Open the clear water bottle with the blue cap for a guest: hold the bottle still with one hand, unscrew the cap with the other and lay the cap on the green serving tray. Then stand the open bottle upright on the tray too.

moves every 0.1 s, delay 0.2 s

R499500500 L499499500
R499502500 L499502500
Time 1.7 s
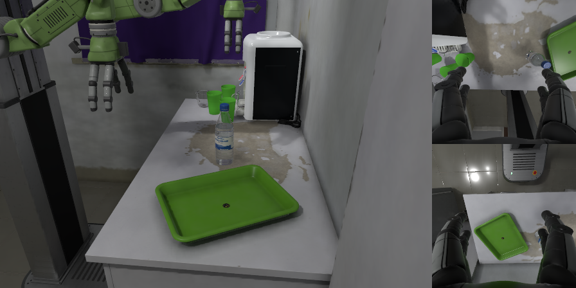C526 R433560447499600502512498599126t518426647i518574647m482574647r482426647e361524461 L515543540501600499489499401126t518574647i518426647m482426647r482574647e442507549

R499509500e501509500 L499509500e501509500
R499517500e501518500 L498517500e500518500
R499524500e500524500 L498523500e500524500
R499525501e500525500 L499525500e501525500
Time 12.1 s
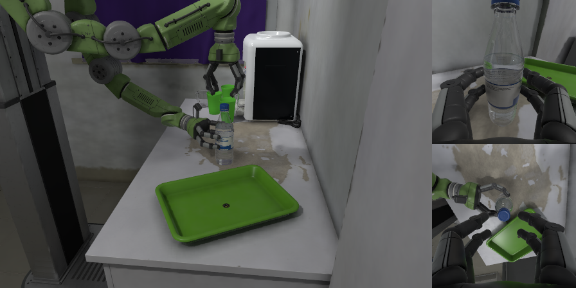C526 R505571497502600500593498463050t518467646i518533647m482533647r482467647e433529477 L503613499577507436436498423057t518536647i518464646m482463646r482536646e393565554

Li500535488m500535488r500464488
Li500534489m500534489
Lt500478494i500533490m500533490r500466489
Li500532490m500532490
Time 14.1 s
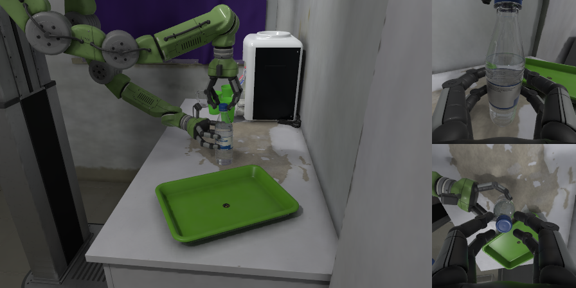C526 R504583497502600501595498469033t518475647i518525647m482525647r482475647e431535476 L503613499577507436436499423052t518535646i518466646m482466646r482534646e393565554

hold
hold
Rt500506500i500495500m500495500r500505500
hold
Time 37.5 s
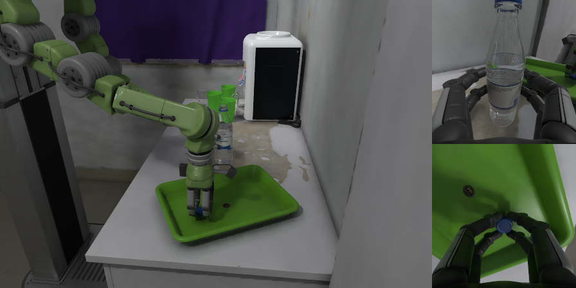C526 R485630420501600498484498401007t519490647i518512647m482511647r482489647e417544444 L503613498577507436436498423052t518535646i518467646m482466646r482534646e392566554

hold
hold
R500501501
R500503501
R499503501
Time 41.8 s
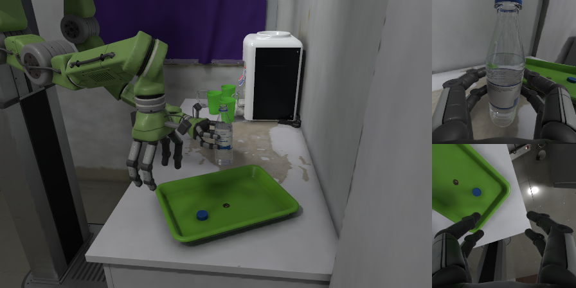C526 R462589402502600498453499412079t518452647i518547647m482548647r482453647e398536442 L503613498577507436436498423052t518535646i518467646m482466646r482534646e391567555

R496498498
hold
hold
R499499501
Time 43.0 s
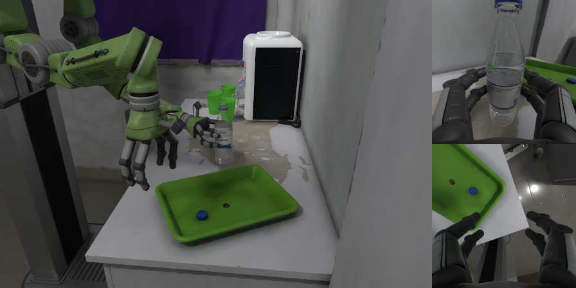C526 R460588400501600498452499412079t518452647i518547647m482548647r482453647e397535442 L503611498577508436436498423052t518535646i518467646m482466646r482534646e390567555

L499495501
hold
hold
hold
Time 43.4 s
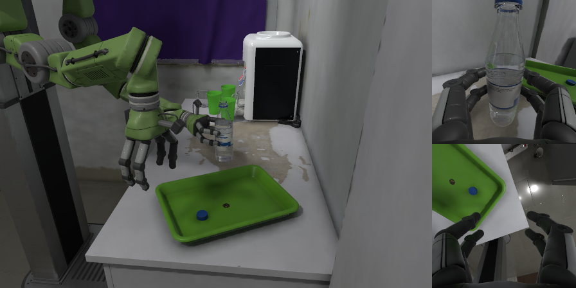C526 R460588400501600498452499412079t518452647i518547647m482548647r482453647e397535442 L503609498577508436436498423052t518535646i518467646m482466646r482534646e390567555

hold
hold
L499498501
hold
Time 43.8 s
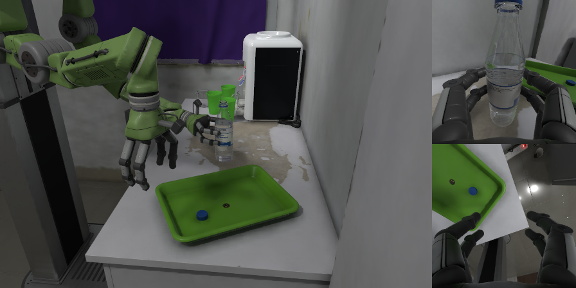C526 R460588400501600498452499412079t518452647i518547647m482548647r482453647e397535442 L503609498577507436436499423052t518535646i518467646m482466646r482534646e390567555

hold
L500497501
hold
L499495500
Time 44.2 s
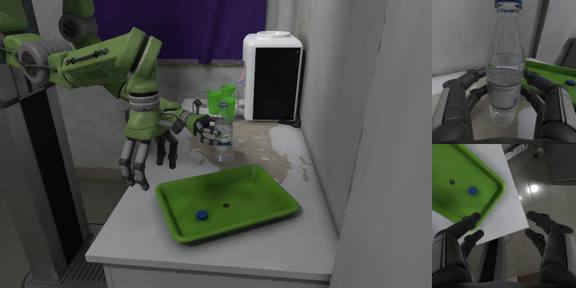C526 R460588400501600498452499412079t518452647i518547647m482548647r482453647e397535442 L503609499577507436436499423052t518535646i518467646m482466646r482534646e390567555

L499494500
L499492500
L498491500
L498488499
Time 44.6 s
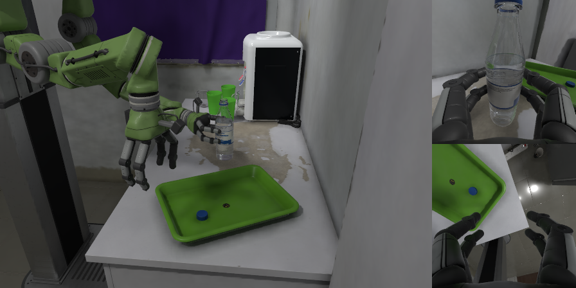C526 R460588400501600498452499412079t518452647i518547647m482548647r482453647e397535442 L503607498577507436436499423052t518535646i518467646m482466646r482534646e389566555

L499487499500501500500
L499486497
L498487495
L498487491499502500500
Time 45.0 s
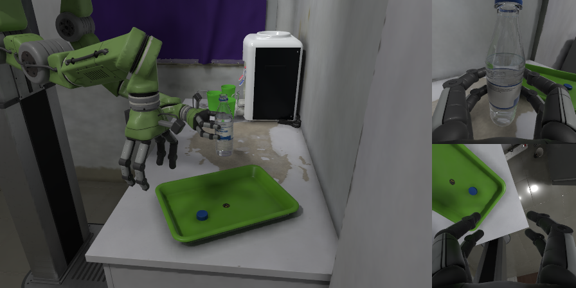C526 R460588400501600498452499412079t518452647i518547647m482548647r482453647e397535442 L503602498576508436436499423052t518535646i518467646m482466646r482534646e388565556

L499487489
L499488487500502499500
L498490485500503500500
L499491483500503500500
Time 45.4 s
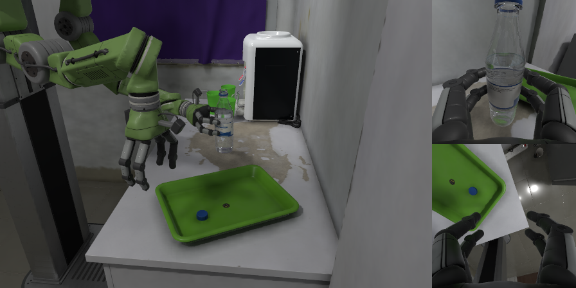C526 R460588400501600498452499412079t518452647i518547647m482548647r482453647e397535442 L503598493575507434434498425052t518535646i518467646m482466646r482534646e388564555

L499492483500503500500
L498494482500504500500
L499495482500504500500
L499495482500504500500
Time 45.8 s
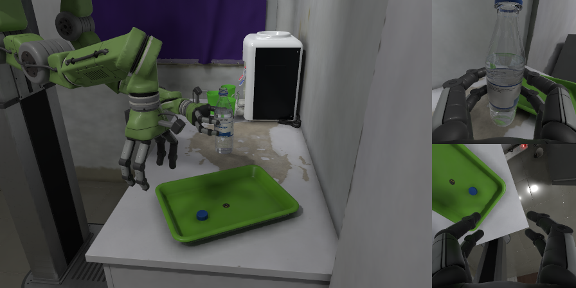C526 R460588400501600498452499412079t518452647i518547647m482548647r482453647e397535442 L503595485571508430430498428052t518535646i518467646m482466646r482534646e390563554

L500495482500504500500
L499496482500504500500
L499496482500504500500
L499498483500504500500
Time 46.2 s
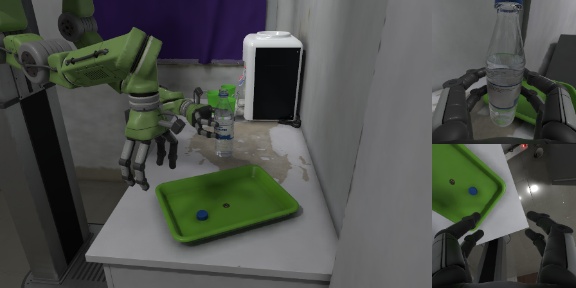C526 R460588400501600498452499412079t518452647i518547647m482548647r482453647e397535442 L503593476567508426426498432052t518535646i518467646m482466646r482534646e394562552

L500499482500505500500
L500499482500505500500
L500498482500504500500
L500497482500504500500
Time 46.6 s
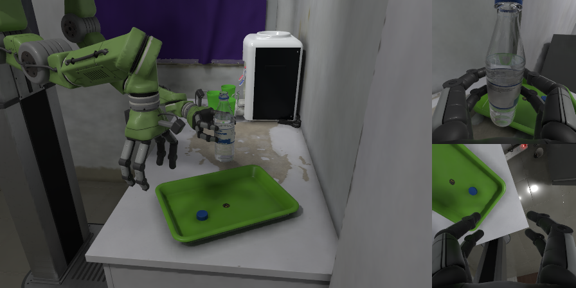C526 R460588400501600498452499412079t518452647i518547647m482548647r482453647e397535442 L503593468562508422422498437052t518535646i518467646m482466646r482534646e399562549

L499498482500504500500
L499500482500504500500
L499501481500504500500
L499501481500504500500
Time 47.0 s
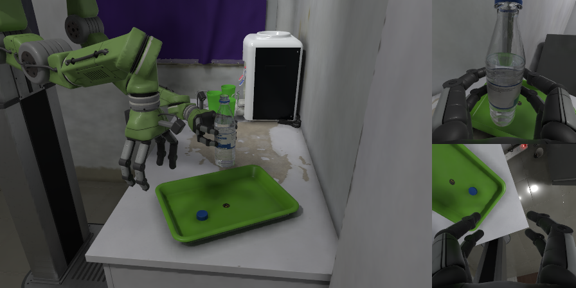C526 R460588400501600498452499412079t518452647i518547647m482548647r482453647e397535442 L503594460558508419419498442052t518535646i518467646m482466646r482534646e403561546

L499502481500504500500
L499503483500504500500
L499504484500503500500
L499506485500503500500
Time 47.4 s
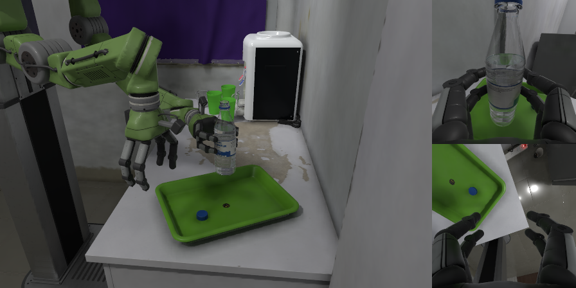C526 R460588400501600498452499412079t518452647i518547647m482548647r482453647e397535442 L503595451553508415415498447052t518535646i518467646m482466646r482534646e408561541

L499507486500503500500
L499509488
L498510490500502500500
L498510493
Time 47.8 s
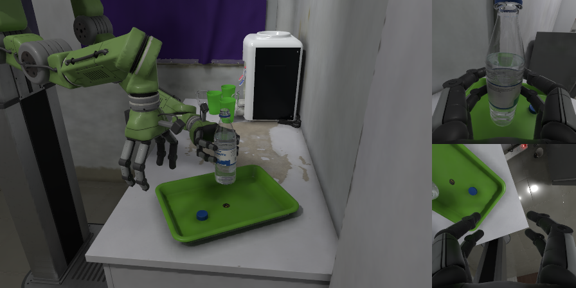C526 R460588400501600498452499412079t518452647i518547647m482548647r482453647e397535442 L502599445550508414413498450052t518535646i518467646m482466646r482534646e413560537

L498511496500501500500
L498512498501501500500
L499511499
L499509500
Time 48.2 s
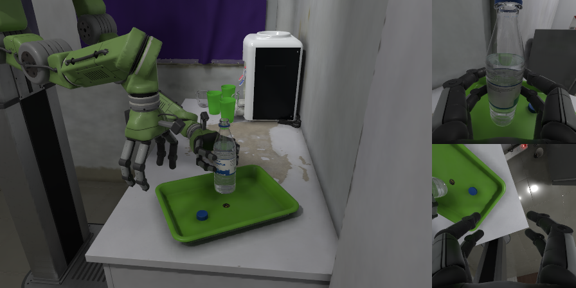C526 R460588400501600498452499412079t518452647i518547647m482548647r482453647e397535442 L502605442548508413412498452052t518535646i518467646m482466646r482534646e417560534

L499507501
L499505501
L500504502
L499503501500501501500
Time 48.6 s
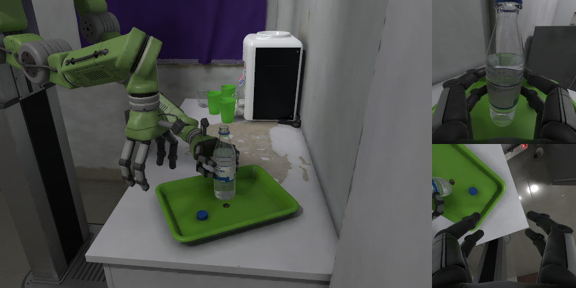C526 R460588400501600498452499412079t518452647i518547647m482548647r482453647e397535442 L502609442548509413412498452052t518535646i518467646m482466646r482534646e419559532

hold
L499499501500500500500
hold
L499498501
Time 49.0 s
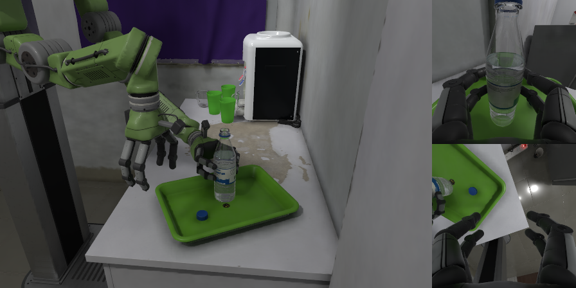C526 R460588400501600498452499412079t518452647i518547647m482548647r482453647e397535442 L502610442547509412412498453052t518535646i518467646m482466646r482534646e420559532

hold
hold
L499499501
L499500502
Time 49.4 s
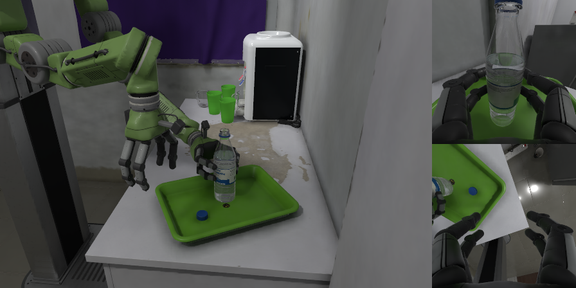C526 R460588400501600498452499412079t518452647i518547647m482548647r482453647e397535442 L502610442547509412412498452052t518535646i518467646m482466646r482534646e421559531

L499501502
L499501502
L498502501
L499501501
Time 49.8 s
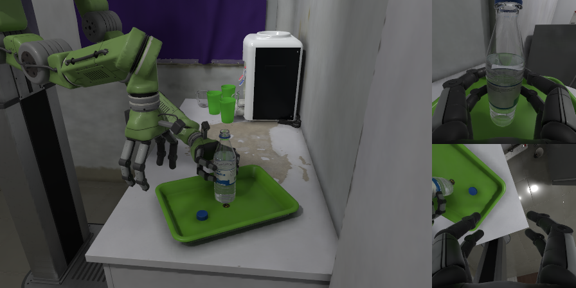C526 R460588400501600498452499412079t518452647i518547647m482548647r482453647e397535442 L502611442547509412412498452052t518535646i518467646m482466646r482534646e421558531

L499501501
L499501501
hold
hold
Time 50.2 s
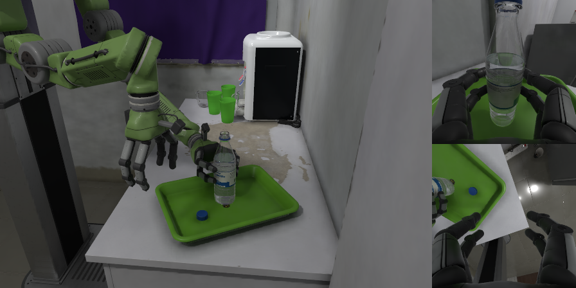C526 R460588400501600498452499412079t518452647i518547647m482548647r482453647e397535442 L502612442547509412412498452052t518535646i518467646m482466646r482534646e423557530

L498500501t500485497i500524493m500523494r500475493
Lt500495500i500508499m500508499r500491499
Lt500501500i500499500m500499500r500501500
Lt500501500i500499500m500499500r500501500
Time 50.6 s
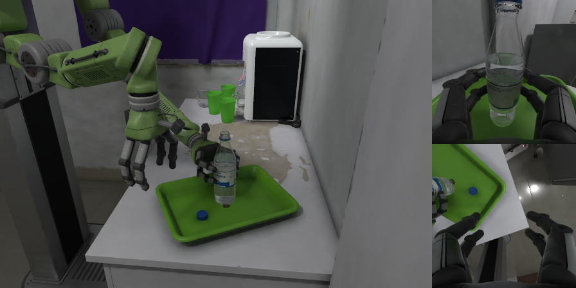C526 R460588400501600498452499412079t518452647i518547647m482548647r482453647e397535442 L502612442547509412412498452054t518536646i518466646m482465646r482535646e423557530

Lt500501500i500499500m500499500r500501500
L499500501t500502500m500499500r500501500
Lt500505500i500495500m500495500r500505500
Lt500512500i500488500m500488500r500512500
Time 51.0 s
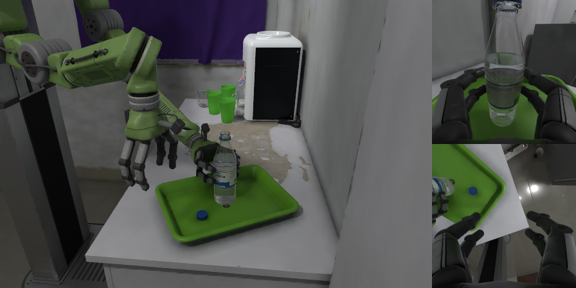C526 R460588400501600498452499412079t518452647i518547647m482548647r482453647e397535442 L502612442547509412412498452060t518538646i518463647m482462647r482538646e423557530

Lt500515500i500480499m500484500r500516500
Lt500511500i500486500
Li500493500m500494500
Lm500498500
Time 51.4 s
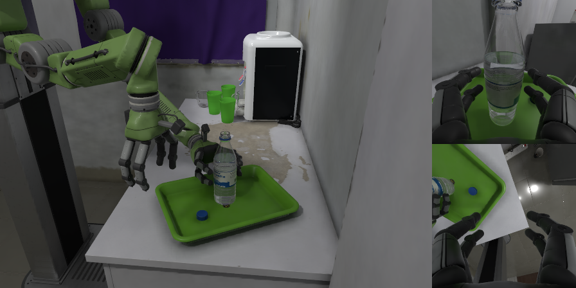C526 R460588400501600498452499412079t518452647i518547647m482548647r482453647e397535442 L502613441547509412412498452090t518553646i518446646m482448647r482552647e423557530

Li500501500
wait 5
L499498502
hold
hold
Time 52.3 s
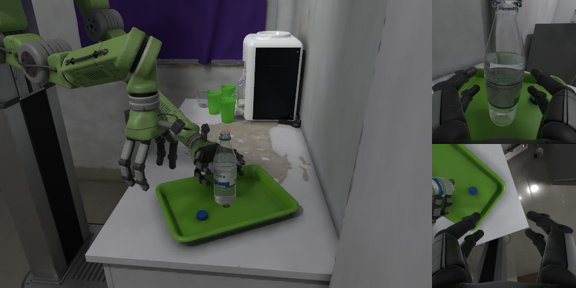C526 R460588400501600498452499412079t518452647i518547647m482548647r482453647e397535442 L502613442547509412412498452092t518554646i518446647m482446647r482554646e423557530

hold
L497499504t500503500i500497500m500497500r500503500
L496499506t500508500i500492500m500492500r500508500
L494498509t500511500i500489500m500489500r500511500
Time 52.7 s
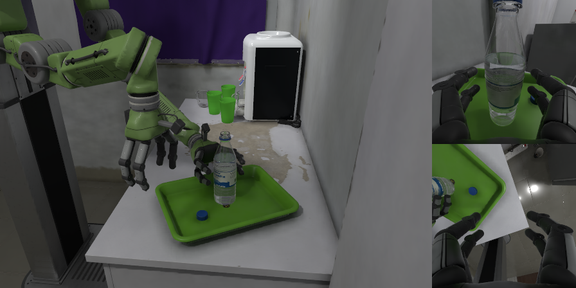C526 R460588400501600498452499412079t518452647i518547647m482548647r482453647e397535442 L502612442547509412412498452093t518554646i518446647m482446647r482554646e422558530

L493496512
L490496517
L488494519
L488493520
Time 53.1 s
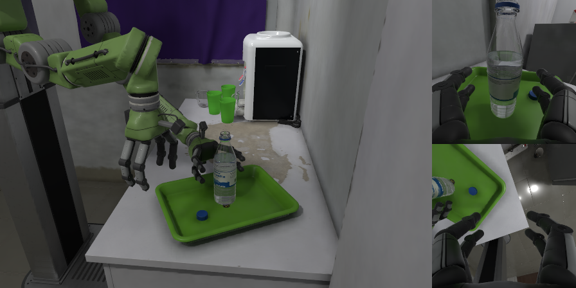C526 R460588400501600498452499412079t518452647i518547647m482548647r482453647e397535442 L499612447547509412412498452114t518565646i518435647m482435647r482565647e416562536

L488491520
L488490520
L488490521
L488489520
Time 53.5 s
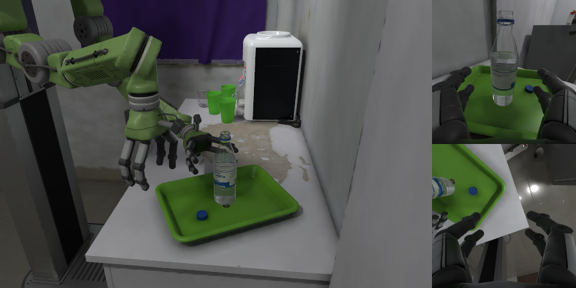C526 R460588400501600498452499412079t518452647i518547647m482548647r482453647e397535442 L494609455547509412412498452114t518566646i518435647m482435647r482565646e406565544

L489489519
L490487518
L490485517
L490484516
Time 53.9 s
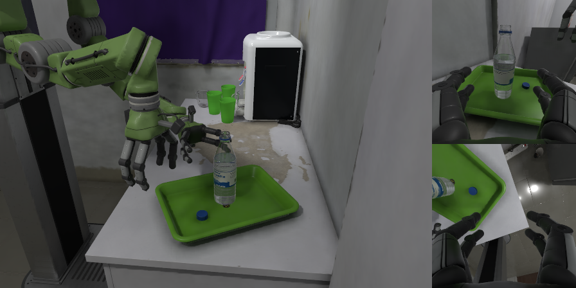C526 R460588400501600498452499412079t518452647i518547647m482548647r482453647e397535442 L490604464547509412412498452114t518566646i518435647m482435647r482565646e397566550

L491485514
L493486512
L494488509
L496491506
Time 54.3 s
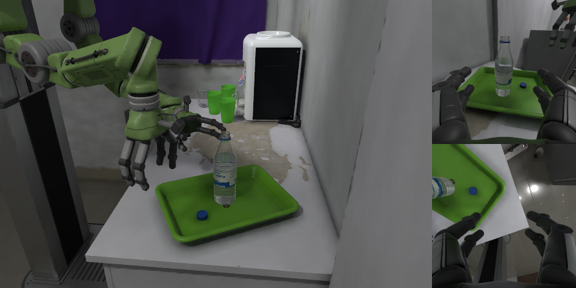C526 R460588400501600498452499412079t518452647i518547647m482548647r482453647e397535442 L487598470547509412412498452114t518566646i518435647m482435647r482565646e391565554

L497494504
L498497503
hold
hold
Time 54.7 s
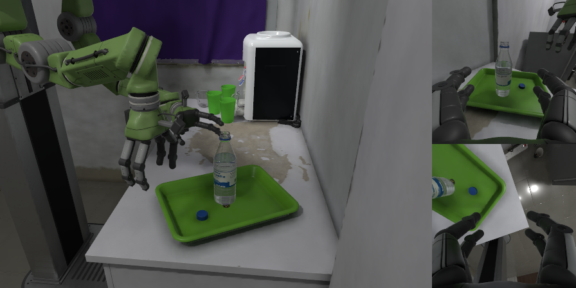C526 R460588400501600498452499412079t518452647i518547647m482548647r482453647e397535442 L485595472547509412412498452114t518566646i518435647m482435647r482565646e388565555

hold
hold
hold
L499500500
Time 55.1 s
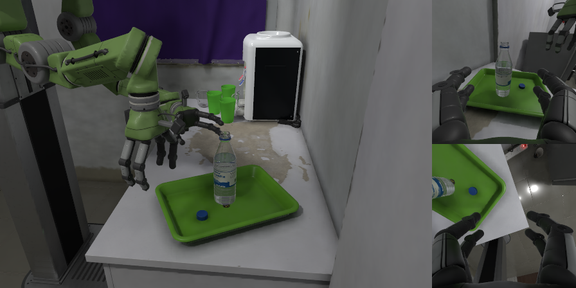C526 R460588400501600498452499412079t518452647i518547647m482548647r482453647e397535442 L485595472547509412412498452114t518566646i518435647m482435647r482565646e388565555

hold
hold
hold
